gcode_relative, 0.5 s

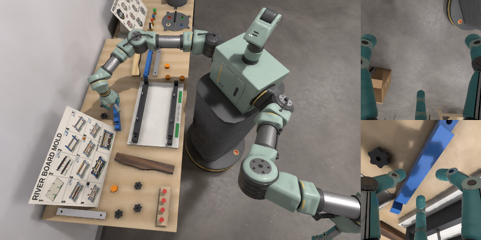R 612 -347 68, 0 0 -100, -94 33 0, 56, tips 0 -36 147, 31 18 147, -31 18 147. L 186 580 312, 0 0 -100, 0 -100 0, 142, tips 0 82 147, 71 -41 147, -71 -41 147. Base. Camera 564 320 1002, -22 -37 -90, -84 54 -1

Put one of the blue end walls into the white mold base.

T1 G91 G1 X-0.1 Y0.4 Z-19.6 A0.0 B0.0 C0.0 S56.2
